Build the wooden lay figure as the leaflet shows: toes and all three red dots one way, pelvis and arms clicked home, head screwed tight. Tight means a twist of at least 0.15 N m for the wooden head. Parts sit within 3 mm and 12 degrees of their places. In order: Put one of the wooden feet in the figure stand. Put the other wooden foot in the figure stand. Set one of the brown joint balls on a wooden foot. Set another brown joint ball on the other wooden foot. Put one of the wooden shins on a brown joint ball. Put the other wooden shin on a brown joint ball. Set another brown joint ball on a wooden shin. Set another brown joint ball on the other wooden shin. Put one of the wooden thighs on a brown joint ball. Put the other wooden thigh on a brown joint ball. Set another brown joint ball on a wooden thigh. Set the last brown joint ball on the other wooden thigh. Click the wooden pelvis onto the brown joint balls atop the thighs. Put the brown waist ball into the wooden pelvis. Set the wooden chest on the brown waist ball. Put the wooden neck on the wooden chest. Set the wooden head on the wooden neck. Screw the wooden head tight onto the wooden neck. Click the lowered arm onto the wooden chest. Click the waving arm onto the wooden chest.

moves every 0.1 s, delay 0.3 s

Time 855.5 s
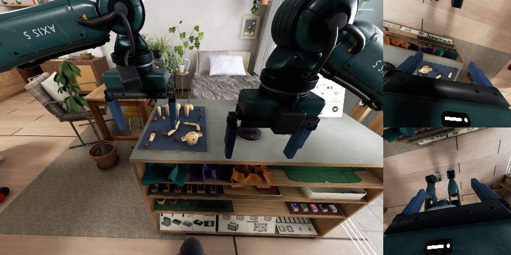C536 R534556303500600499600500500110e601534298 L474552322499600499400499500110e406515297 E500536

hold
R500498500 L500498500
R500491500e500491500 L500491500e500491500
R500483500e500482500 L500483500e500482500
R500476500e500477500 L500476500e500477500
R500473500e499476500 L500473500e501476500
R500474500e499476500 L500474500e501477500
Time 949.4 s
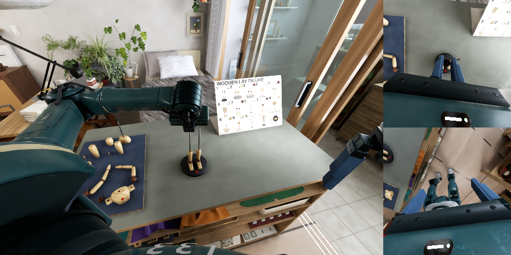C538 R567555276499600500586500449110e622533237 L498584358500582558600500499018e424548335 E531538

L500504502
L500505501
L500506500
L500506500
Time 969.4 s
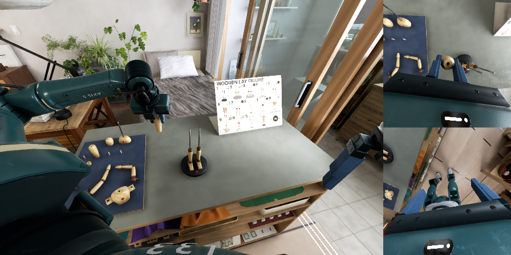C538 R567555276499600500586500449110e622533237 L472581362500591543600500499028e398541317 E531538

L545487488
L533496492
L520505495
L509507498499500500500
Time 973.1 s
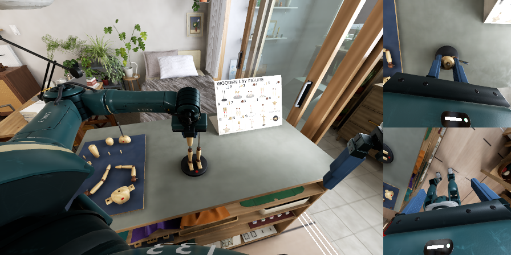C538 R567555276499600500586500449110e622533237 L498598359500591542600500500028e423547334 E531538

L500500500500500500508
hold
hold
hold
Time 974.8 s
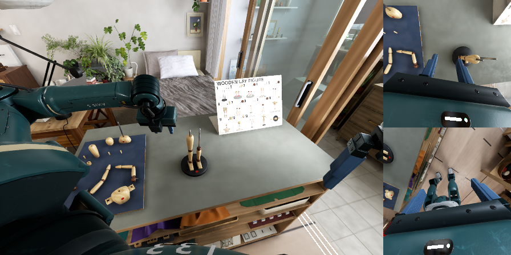C538 R567555276499600500586500449110e622533237 L473588355503591542600500494045e400542319 E531538

L447517506500503500500
L447517506500504500500e482494456
L447516506500504501500
L447516506500503501500
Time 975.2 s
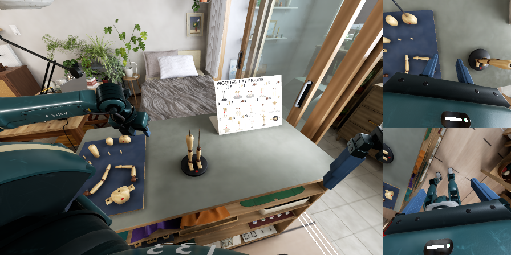C538 R567555276499600500586500449110e622533237 L450594358505591542599500489045e385539298 E531538

L447517506500503500500
L448517506500504500500
L448517506500504500500e497499482
L447517506500503501500
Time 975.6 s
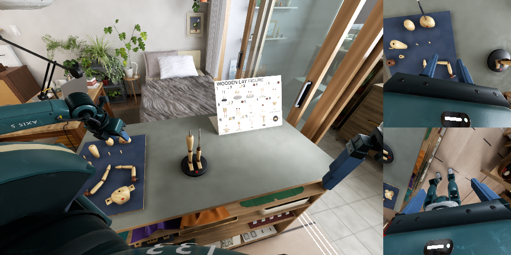C538 R567556276499600500586500449110e622533237 L428602360507591541599500484045e379537281 E531538

L447516506500503501500
L449517506500504500500
L453519507500503500500e500507502
L461520508500503501500e500511505
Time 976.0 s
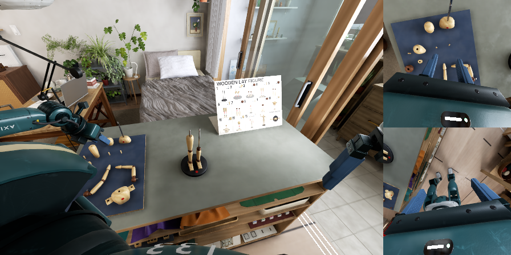C538 R567555276499600500586500449110e622533237 L405609363509591541598500479045e377535273 E531538

L476520509
L490518508
L498512505
hold
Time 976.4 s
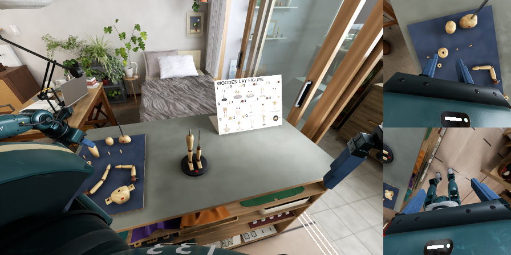C538 R567555276499600500586500449110e622533237 L387617366511591541597500474045e377538274 E531538

L500500500501500500500
hold
hold
L501505503
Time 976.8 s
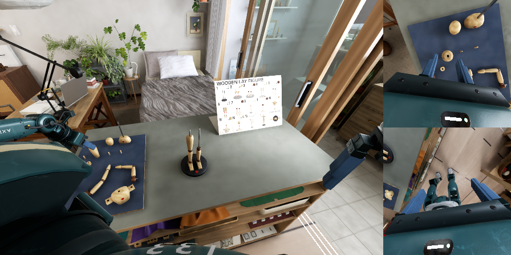C538 R567555276499600500586500449110e622533237 L386621368511591541597500474045e378539278 E531538

L502511505
L502514506
L502514506
L502513505
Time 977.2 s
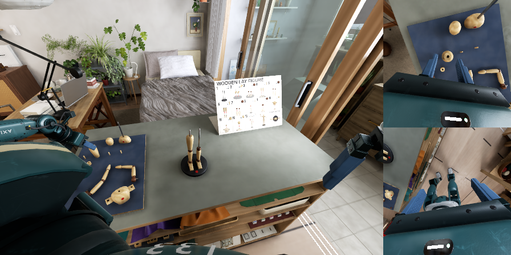C538 R567555276499600500586500449110e622533237 L386622369511590541597500474045e378539278 E531538

L501511505
hold
L500502501
hold
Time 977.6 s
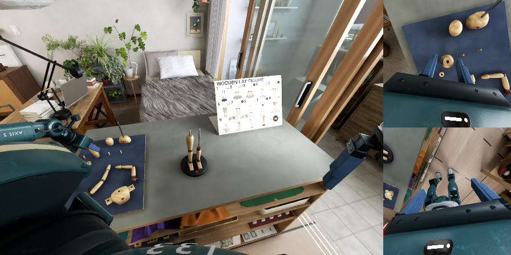C538 R567555276499600500586500449110e622533237 L387628371511591541597500474045e379540283 E531538

L500500500500500500479
hold
hold
hold
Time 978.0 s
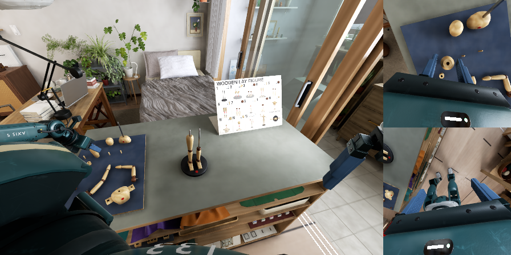C538 R567555276499600500586500449110e622533237 L387629371511590541597500474044e379541285 E531538

hold
hold
L500500500500500500493
L500500500500500500504
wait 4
L500489499
L501475499
L505462499499501500500e496497483
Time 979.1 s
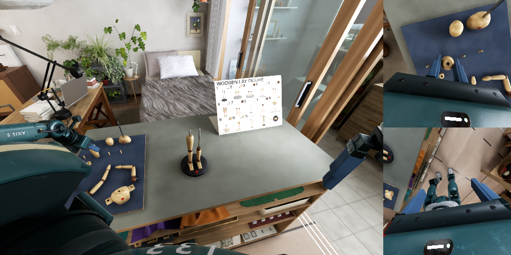C538 R567555276499600500586500449110e622533237 L387629372511590541597500474028e379541285 E531538

L512455499500502500500
L527458498500505500500
L542466495500508500500
L551473494500510500500
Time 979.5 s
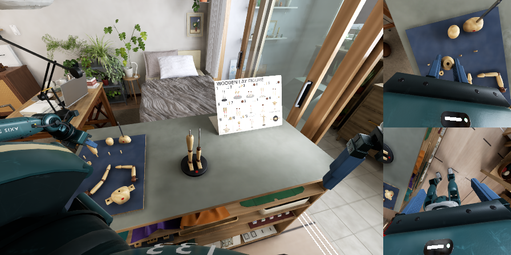C538 R567555276499600500586500449110e622533237 L388620371511591541596500473028e378540280 E531538

L553476494500510500500e501500504
L555477494500511499500e501502506
L554477494500511499500e502501510
L554478494499510500500e503502516
